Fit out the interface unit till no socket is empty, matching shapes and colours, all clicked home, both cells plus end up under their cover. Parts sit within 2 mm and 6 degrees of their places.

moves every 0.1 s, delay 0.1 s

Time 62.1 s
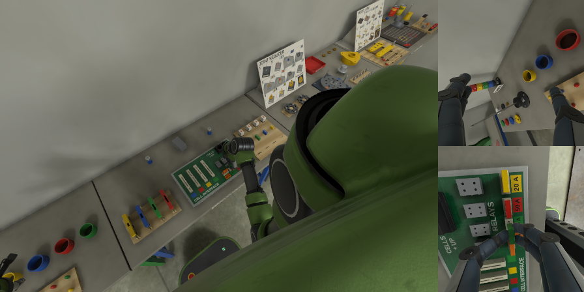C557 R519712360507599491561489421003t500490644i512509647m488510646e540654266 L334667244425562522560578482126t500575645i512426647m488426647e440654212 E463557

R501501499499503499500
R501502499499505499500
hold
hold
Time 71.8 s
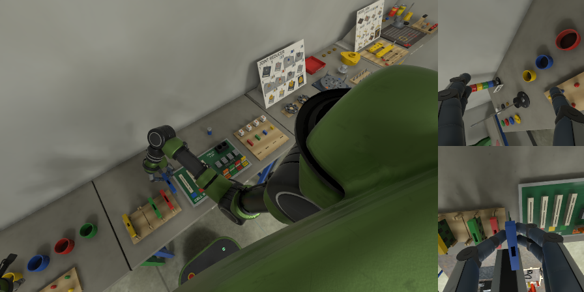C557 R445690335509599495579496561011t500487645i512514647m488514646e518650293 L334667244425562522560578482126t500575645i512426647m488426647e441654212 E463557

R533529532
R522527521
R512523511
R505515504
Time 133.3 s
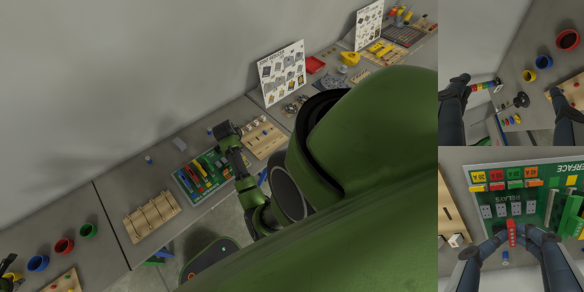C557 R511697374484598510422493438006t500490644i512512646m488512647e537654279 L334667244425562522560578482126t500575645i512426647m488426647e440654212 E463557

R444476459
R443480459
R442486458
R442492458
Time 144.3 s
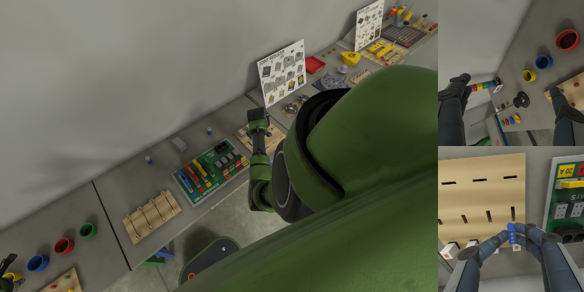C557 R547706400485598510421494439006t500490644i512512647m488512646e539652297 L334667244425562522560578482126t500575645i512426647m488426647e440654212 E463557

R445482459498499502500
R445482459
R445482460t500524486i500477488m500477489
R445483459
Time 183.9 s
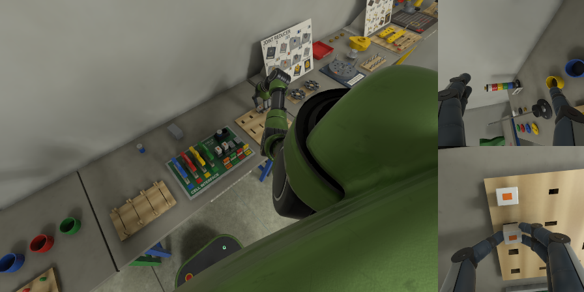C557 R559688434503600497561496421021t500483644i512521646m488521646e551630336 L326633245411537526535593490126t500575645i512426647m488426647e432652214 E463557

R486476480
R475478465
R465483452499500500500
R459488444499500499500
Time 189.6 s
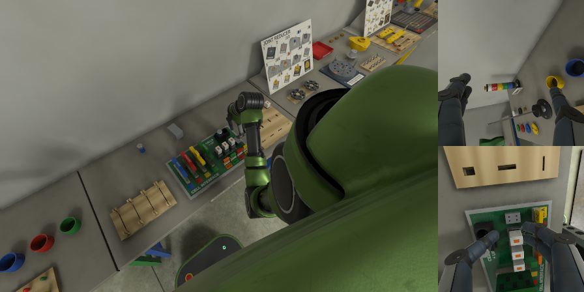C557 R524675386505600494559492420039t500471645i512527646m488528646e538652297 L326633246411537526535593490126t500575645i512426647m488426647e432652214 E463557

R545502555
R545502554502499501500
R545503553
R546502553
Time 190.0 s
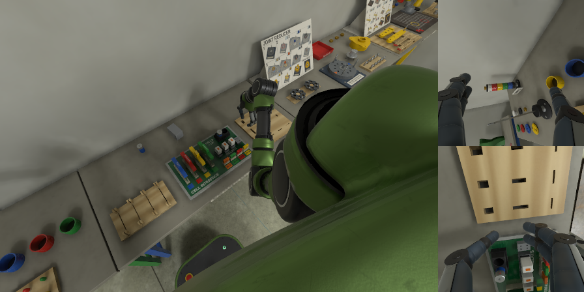C557 R538676404504600494560493420040t500471645i512528646m488528646e541647312 L326633246411537526535593490126t500575645i512426647m488426647e432652214 E463557

R546502553502500500500
R546502553
R545503553502499500500
R545502553
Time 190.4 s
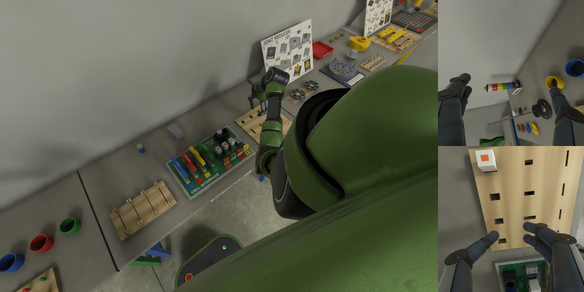C557 R553677422503600495560494420040t500471645i512528646m488528646e548638327 L326633246411537526535593490126t500575645i512426647m488426647e432652214 E463557

R542506550502499501500
R537512544
R528519532
R516524518
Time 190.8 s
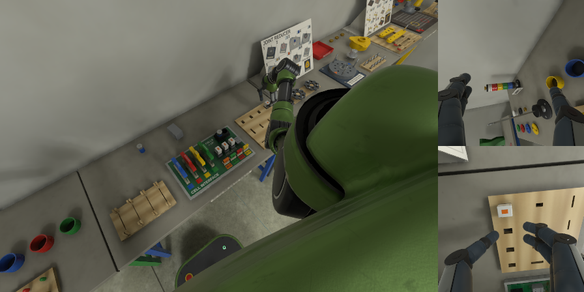C557 R567679438502600496561495421040t500471645i512528646m488528646e556623342 L326633245411537526535593490126t500575645i512426647m488426647e432652214 E463557

R507523507
R501517501
hold
R499503499
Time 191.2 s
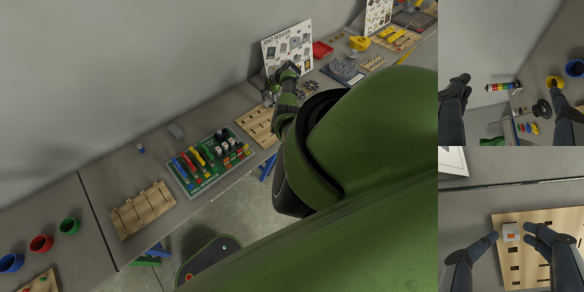C557 R571687443502600496561496421040t500471645i512528646m488528646e559615348 L326633245411537526535593490126t500575645i512426647m488426647e432652214 E463557

hold
hold
hold
hold
hold
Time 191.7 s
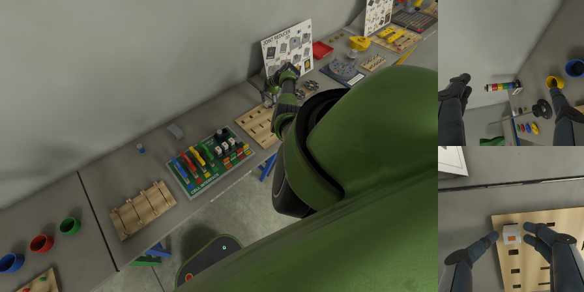C557 R571688443502600497561496421040t500471645i512528646m488528646e559615349 L326633245411537526535593490126t500575645i512426647m488426647e432652214 E463557

R499498497
hold
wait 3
Rt500508500i500492500m500492500
R499499498t500512500i500489500m500488500
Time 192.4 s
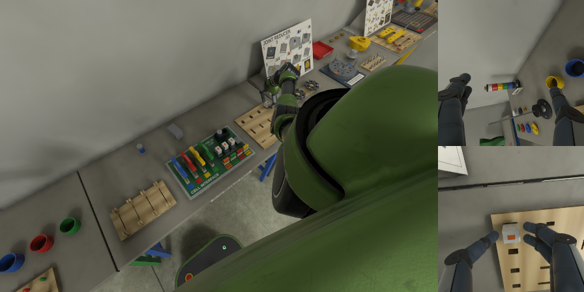C557 R571688443502600497561496421040t500471645i512528646m488528646e558615348 L326633245411537526535593490126t500575645i512426647m488426647e432652214 E463557

Rt500511500i500489500m500489500
Rt500504499i500497499m500497499
Rt500513494i500491496m500490496
Rt500523488i500483493m500482492
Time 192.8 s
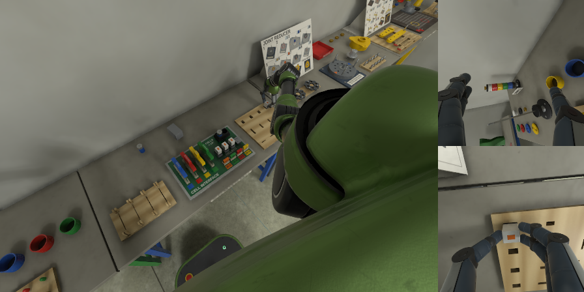C557 R571687443502600497561496421024t500479646i512521647m488520647e558616348 L326633245411537526535593490126t500575645i512426647m488426647e432652214 E463557

Rt500526487i500479492m500479491
R500497499t500526487i500478491m500477490
R499489497t500525488
R497480494
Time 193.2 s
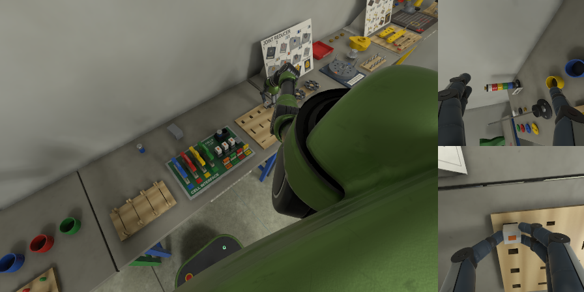C557 R571688443502600497561496421022t500482644i512520646m488520646e558616348 L326633245411537526535593490126t500575645i512426647m488426647e432652214 E463557

R488476483
R478478469
R468484456499500499500
R463489447
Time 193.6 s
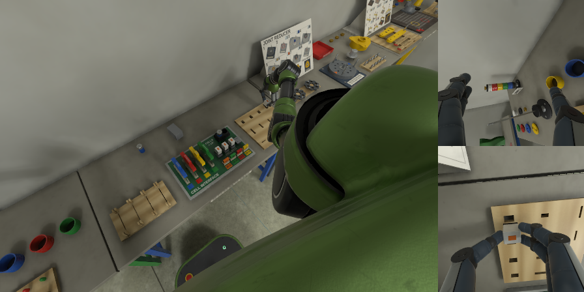C557 R568682439502600497561497421021t500482644i512520646m488520646e556623342 L326633245411537526535593490126t500575645i512426647m488426647e431652214 E463557

R459492444
R458494443
R458495443498500500500
R458495443
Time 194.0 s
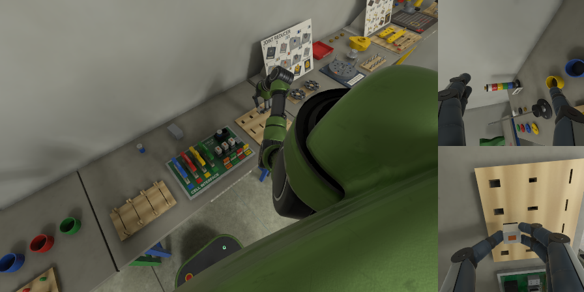C557 R555679423503600497561496421021t500482644i512520646m488520646e549638327 L326633245411537526535593490126t500575645i512426647m488426647e432652214 E463557

R458495443498500499500
R458495443498500499500
R458495444
R459495445498500500500
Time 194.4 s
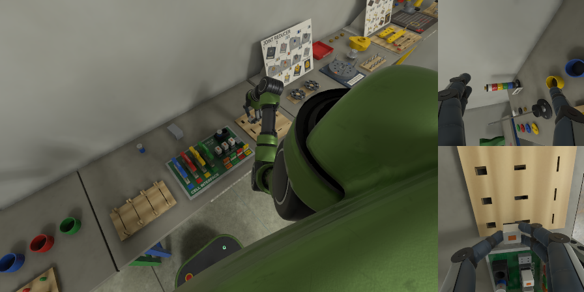C557 R542677405504600496561494421021t500482644i512520646m488520646e542647311 L326633246411537526535593490126t500575645i512426647m488426647e432652214 E463557

R463497450
R468501456
R476508467499500500500
R485513478
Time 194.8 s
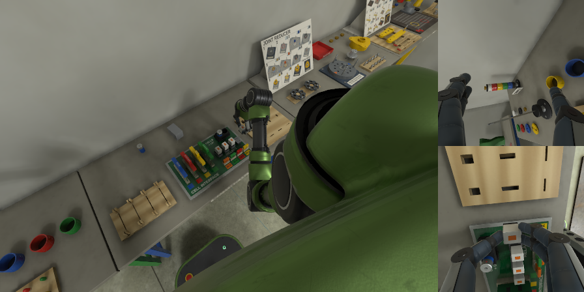C557 R530676389505600495561493421021t500482644i512520646m488520646e539652297 L326633246411537526535593490126t500575645i512426647m488426647e432652214 E463557

R493513488
R497510494
hold
hold
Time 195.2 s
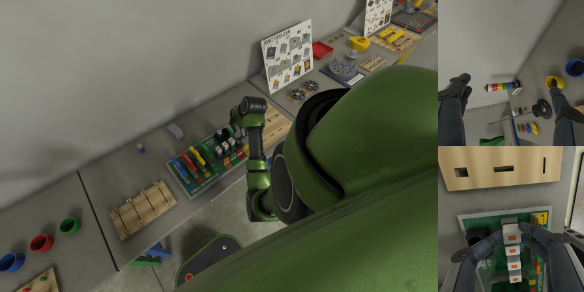C557 R525680383505600494561492421021t500482644i512520646m488520646e538653291 L326633246411537526535593490126t500575645i512426647m488426647e432652214 E463557

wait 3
R501499500
R502500501
hold
hold
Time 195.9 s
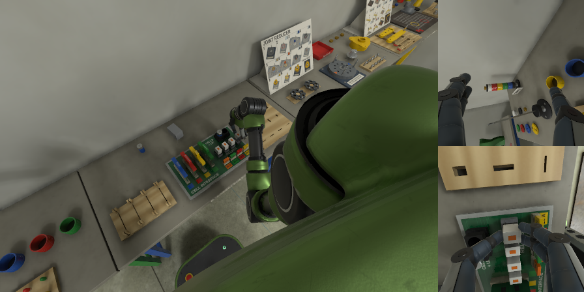C557 R525681383505600494561492421021t500482644i512520646m488520646e538653291 L326633246411537526535593490126t500575645i512426647m488426647e432652214 E463557

hold
hold
R500500499500499501500
R499502499499498501500t500524489i500477491m500476490
R500505500499498501500
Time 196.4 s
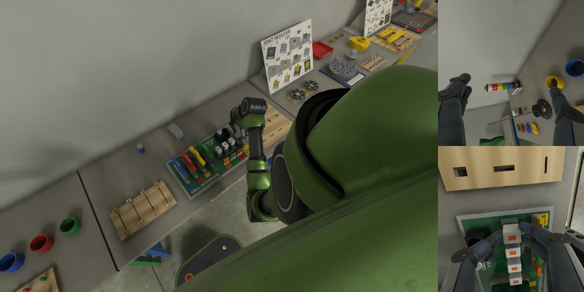C557 R526681384504600494561493421021t500482644i512520646m488520646e538653291 L326633246411537526535593490126t500575645i512426647m488426647e432652214 E463557

R500509500
R501512500
R500514499
R500513499
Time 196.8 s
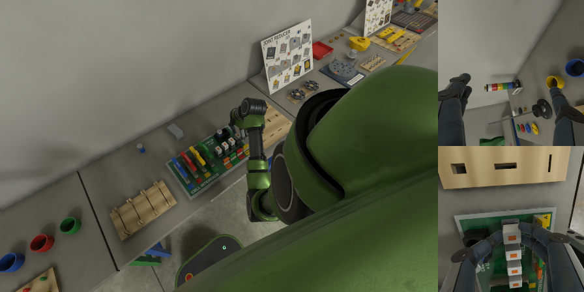C557 R525683384504600493562492422021t500482644i512520646m488520646e538653292 L326633246411537526535593490126t500575645i512426647m488426647e432652215 E463557

R500510499
R501503499
R501499499
R501498499
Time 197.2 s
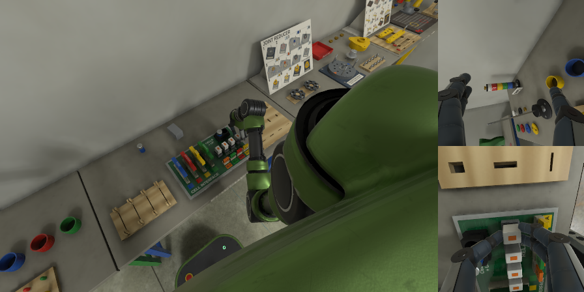C557 R525684384504600494562493422021t500482644i512520646m488520646e538653292 L326633246411537526535593490126t500575645i512426647m488426647e432652215 E463557

hold
hold
hold
hold
hold
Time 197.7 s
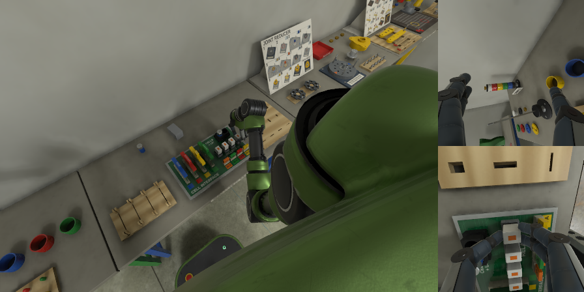C557 R525684383504600493562492422022t500481644i512520646m488520646e538653291 L326633246411537526535593490126t500575645i512426647m488426647e432652214 E463557

Rt500512495i500488496m500487495
Rt500499500i500499500m500499500
Rt500499500i500501500m500501500
Rt500498500i500503500m500503500
Rt500497500i500504500m500504500
R500497499t500494500i500506500m500506500
R500488499t500494501i500504500
R498477499i500503500
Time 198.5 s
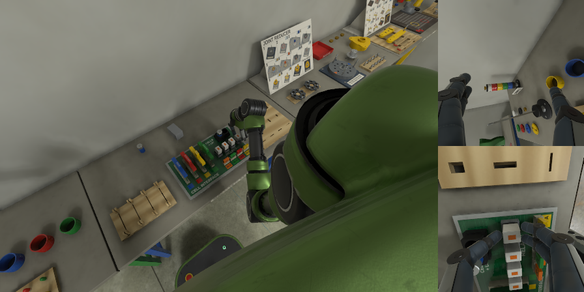C557 R525683383504600493562492422034t500475644i512526646m488526647e538653291 L326633246411537526535593490126t500575645i512426647m488426647e432652214 E463557

R486469498500499500500t500497501
R471467497500498500500
R454472495500496500500
R442479494500494501500
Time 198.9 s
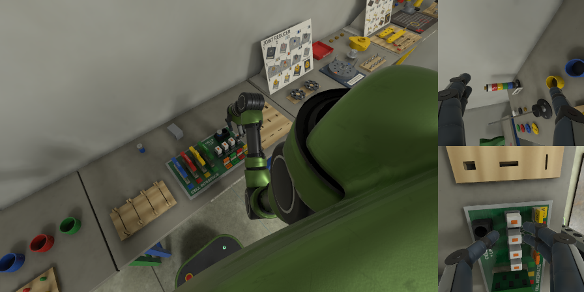C557 R520674383504600494563492423040t500471645i512528646m488528647e537652294 L326633246411537526535593490126t500575645i512426647m488426647e432652214 E463557

R435485493500493501500
R433488492500493501500
R433489492501492500500
R433489492501491500500
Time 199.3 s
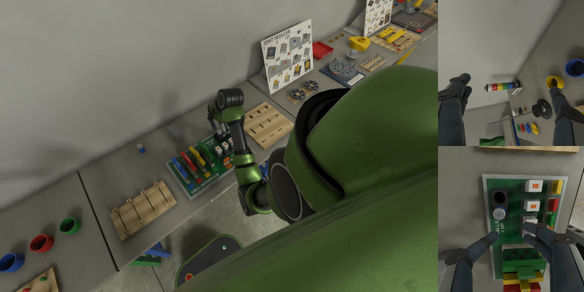C557 R500669381504600494569493428040t500471645i512528646m488528647e533651297 L326633246411537526535593490126t500575645i512426647m488426647e432652214 E463557

R433491492501490501500
R432493492501490501500
R432499492500490501500
R432503492500490501500
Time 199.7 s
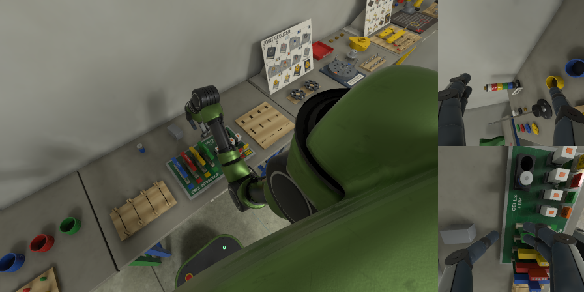C557 R478667379505600496576493436040t500471645i512528646m488528647e526649302 L326633246411537526535593490126t500575645i512426647m488426647e432652214 E463557

R432507492500490501500
R432509492501490501500
R432510492501490501500
R432510492501490501500
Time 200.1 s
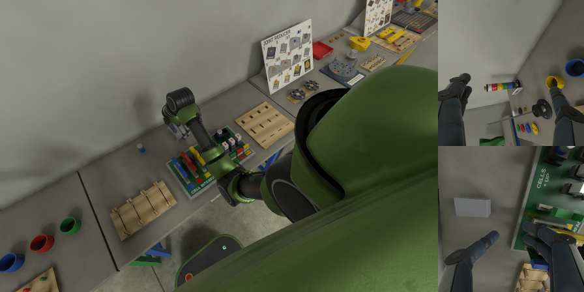C557 R456669377506600496583493445040t500471645i512528646m488528647e517646305 L326633246411537526535593490126t500575645i512426647m488426647e432652214 E463557

R432510492501491502500
R433510492501491502500
R433510492501492502500
R435510493501492501500
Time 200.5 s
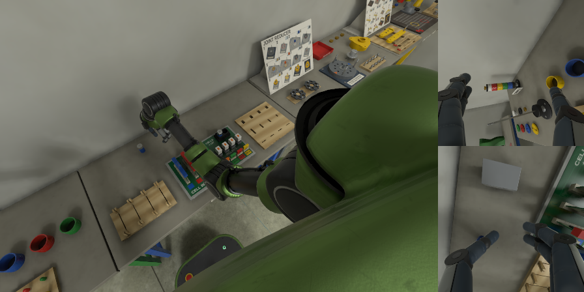C557 R433673375505600497588494454040t500471645i512528646m488528647e506642309 L326633246411537526536593490126t500575645i512426647m488426647e432652214 E463557

R440512493500494501500
R447515494500495501500
R458515495500496501500
R469513497
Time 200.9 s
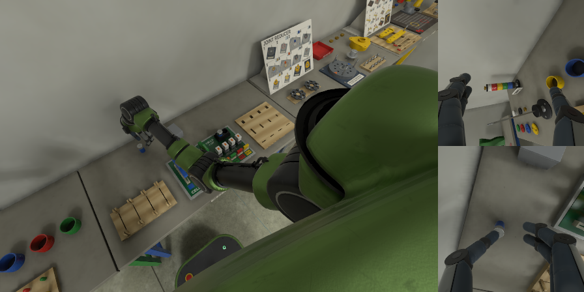C557 R414677373505600497591494460040t500471645i512528646m488528647e495634312 L326633245411537526536593490126t500575645i512426647m488426647e432652214 E463557

R481508498
hold
hold
hold
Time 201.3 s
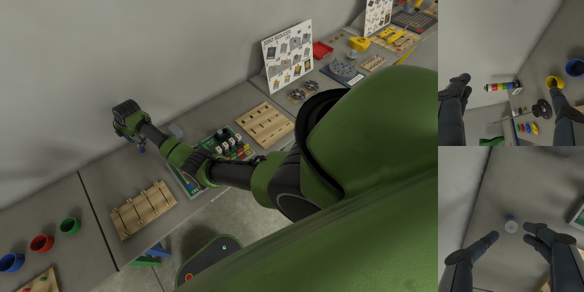C557 R407680372505600498592494462040t500471645i512528646m488528647e489630314 L326633245411537526536593490126t500575645i512426647m488426647e432652214 E463557

hold
hold
hold
R502499500
R502499501
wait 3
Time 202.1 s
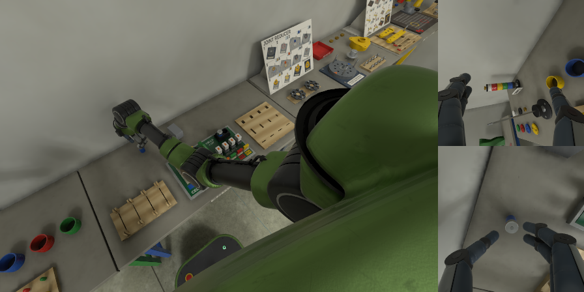C557 R407680372505600498592495461040t500471645i512528646m488528647e489630314 L326633245411537526536593490126t500575645i512426647m488426647e432652214 E463557

R502502499t500499500i500501500m500501500
R502507498
R503515498
R502520499
R502519500
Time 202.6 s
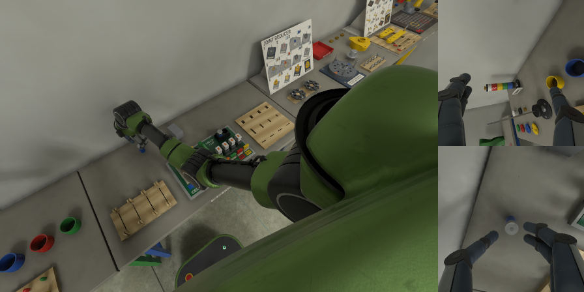C557 R407682372505600498592495461041t500470645i512529646m488528647e490630313 L326633245411537526536593490126t500575645i512426647m488426647e432652214 E463557

R501514501501500501500
hold
hold
hold
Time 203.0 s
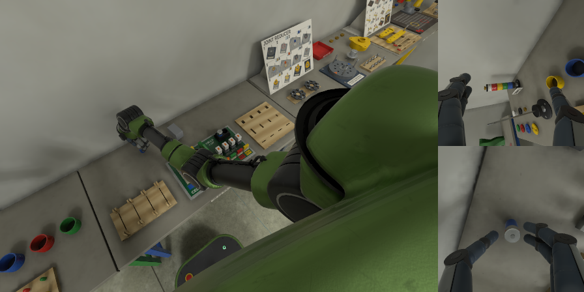C557 R407687372504600498592495461041t500470645i512529646m488528647e490631313 L326633245411537526536593490126t500575645i512426647m488426647e432652214 E463557

hold
R501500499t500504500i500496500m500496500
Rt500512500i500489500m500488500
Rt500512500i500489500m500488500
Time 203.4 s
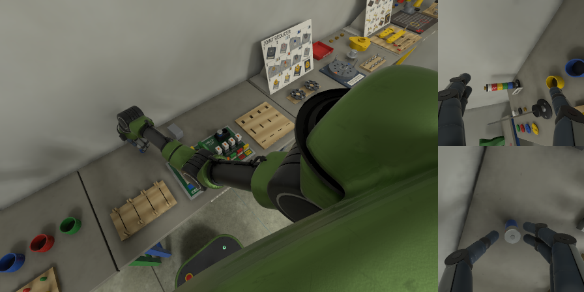C557 R407688372504600499592496461037t500473645i512527646m488526647e490631313 L326633245411537526536593490126t500575645i512426647m488426647e432652214 E463557

Rt500512500i500488500m500488500
Rt500503499i500498499m500497499
Rt500511495i500492497m500491497
Rt500522489i500484493m500484493
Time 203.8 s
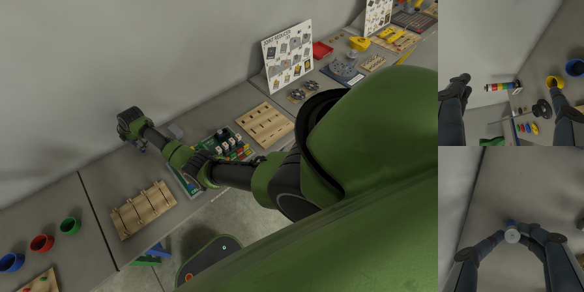C557 R407688372504600499592496461019t500482646i512518647m488517647e490631313 L326633245411537526536593490126t500575645i512426647m488426647e432652214 E463557

R502498500t500527485i500478490m500479490
R503489500t500525487
R507480501i500477490m500478490
R520474504500502500500
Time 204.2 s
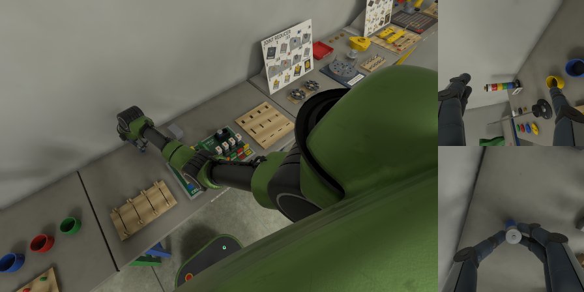C557 R408687372504600499592496461015t500485644i512518646m488516646e490631313 L326633245411537526536593490126t500575645i512426647m488426647e432652214 E463557

R537475507500504499500
R553479510499506499500
R562484512499507499500
R567487514499508499500
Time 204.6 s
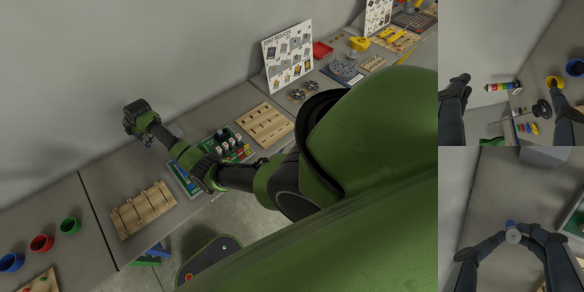C557 R419679375504600498590495458015t500485644i512518646m488516646e496635312 L326633245411537526536593490126t500575645i512426647m488426647e433652214 E463557

R568488515499509499500
R568489515499511499500
R568489515499511498500
R568489514499512498500
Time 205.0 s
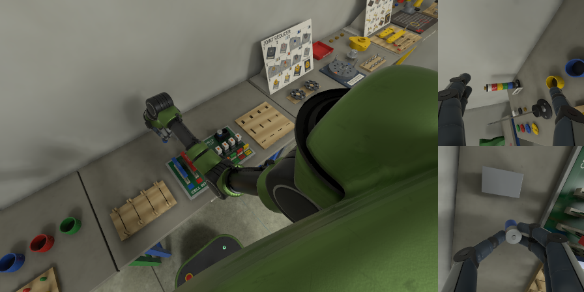C557 R440675379505600497585495448015t500485644i512518646m488516646e507641310 L326633245411537526535593490126t500575645i512426647m488426647e432652214 E463557

R568489513499512498500
R568488514499512498500
R568488514499512498500
R568488515499512498500
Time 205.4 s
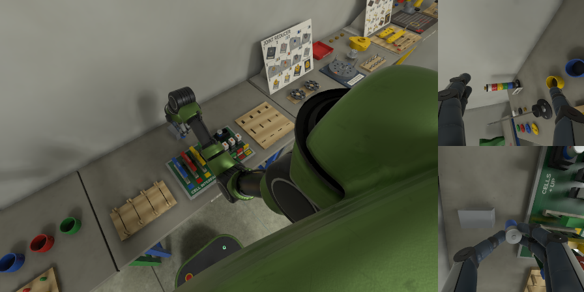C557 R462672384506600496578493438015t500485644i512518646m488516646e516645308 L326633246411537526535593490126t500575645i512426647m488426647e432652214 E463557

R567489514499512499500
R568489514499511499500
R569489515499510499500
R569491515500509498500
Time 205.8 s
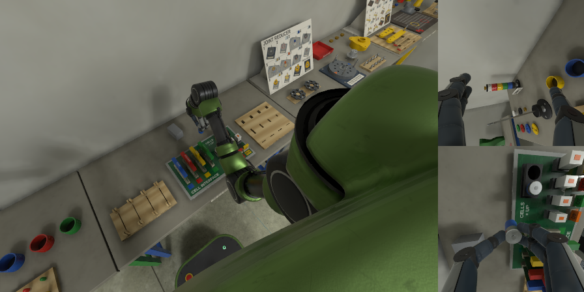C557 R483669388506600494569492428015t500485644i512518646m488516646e524647307 L326633246411537526535593490126t500575645i512426647m488426647e432652214 E463557

R567495514500509498500
R559504512500507499500
R549512510499505499500
R532520506
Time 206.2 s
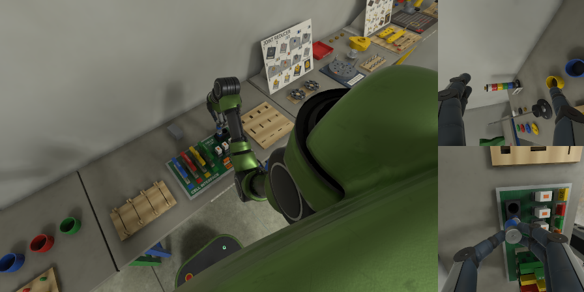C557 R502667393506600493562491422015t500485644i512518646m488516646e530648308 L326633246411537526535593490126t500575645i512426647m488426647e432652214 E463557

R517523503
R506519501
R501512500t500523489i500476490
R500505499501500500500
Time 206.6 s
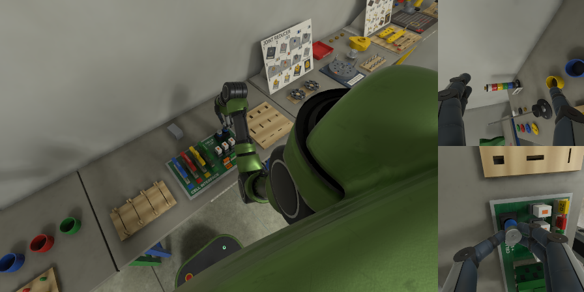C557 R510675394507599492561489421015t500485644i512518646m488516646e533649306 L326633246411537526535593490126t500575645i512426647m488426647e432652214 E463557

hold
hold
hold
hold
hold
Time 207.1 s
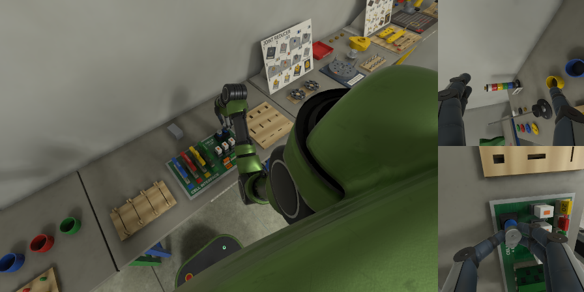C557 R510676394507599492561490421015t500485644i512518646m488516646e533649305 L326633246411537526535593490126t500575645i512426647m488426647e432652214 E463557

R500499499
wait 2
R499500499
R498503499
R498506499
R499509499
R500512499
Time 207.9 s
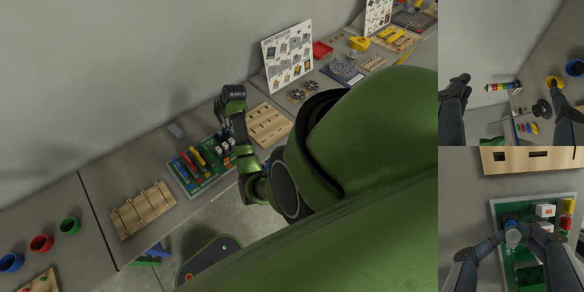C557 R509677394507599492561490421015t500485644i512518646m488516646e533649305 L326633246411537526535593490126t500575645i512426647m488426647e432652214 E463557

R500514499
R500514499
R500513499
R500511499
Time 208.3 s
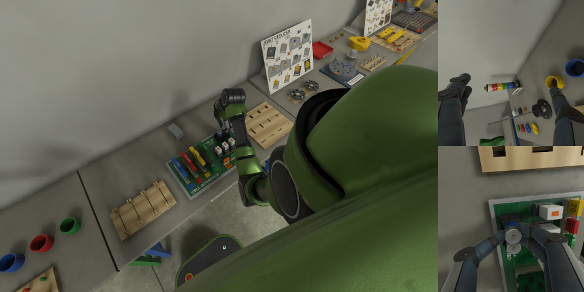C557 R509681394507599492561490421015t500485644i512518646m488516646e533650304 L326633246411537526535593490126t500575645i512426647m488426647e432652214 E463557

R500508499
R500505499
hold
R500501499
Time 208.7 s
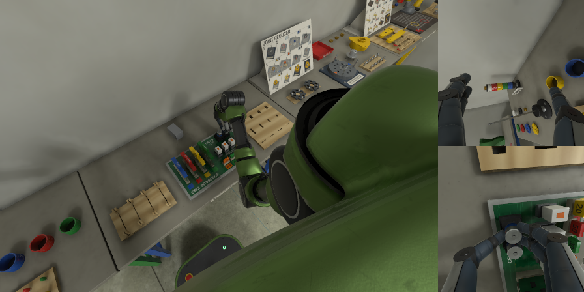C557 R509683395507600493561490421015t500485644i512518646m488516646e533650303 L326633246411537526535593490126t500575645i512426647m488426647e432652214 E463557

hold
R500500499t500523490i500476489m500478490
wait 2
Rt500517493i500481493m500483493
Rt500506498i500493498m500494498
Rt500499500i500501500m500501500
Rt500498500i500502500m500502500
Rt500497500i500503500m500503500
